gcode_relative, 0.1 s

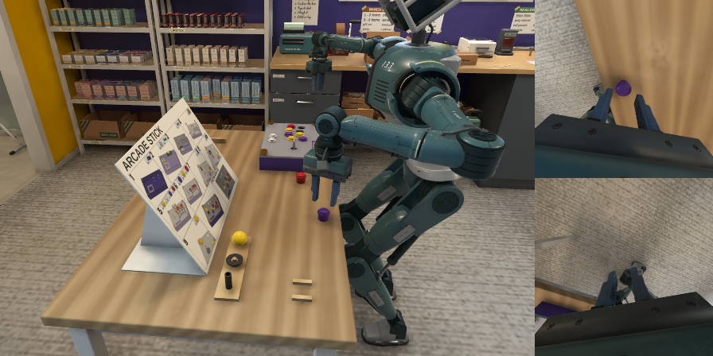R 310 -409 123, 0 0 -100, -79 -61 0, 25. L 308 423 66, 0 0 -100, 90 -43 0, 39. Base. Camera 378 1232 572, 8 -87 -49, -100 -10 0

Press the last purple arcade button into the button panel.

G4 P0
